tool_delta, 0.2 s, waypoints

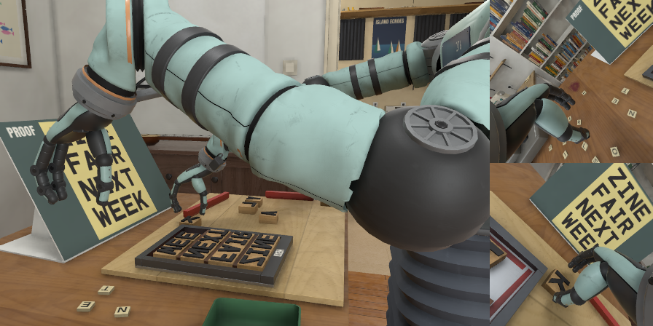R -128 254 836, 0 100 0, -95 0 32, 50, tips 13 8 104, 17 71 105, 3 71 105. L -194 112 430, 0 100 0, 96 0 -29, 48, tips 13 -9 105, 18 -70 105, 4 -70 105. Base. Camera 313, 0 17 99, 100 0 0

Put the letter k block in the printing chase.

R500500522500500500501t500500500i500500500m500500500 L500500500500500500501t500500500i500501500m500500500 B500500500
